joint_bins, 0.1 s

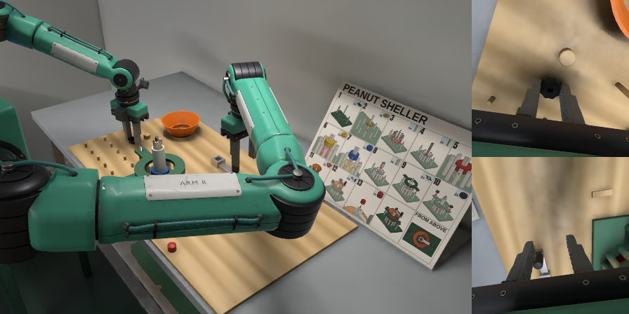R joints 80 37 -75 93 -98 99 -28, 631 -189 131, 0 0 -100, -99 14 0, 45. L joints 101 41 -121 97 96 -66 62, 604 239 29, 0 0 -100, 15 -99 0, 27. Torso joints 628. Camera -71 -777 723, 63 55 -54, 66 -75 1

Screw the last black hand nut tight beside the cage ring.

128 128 128 128 128 128 128 105 129 128 129 128 129 127 128 51 128
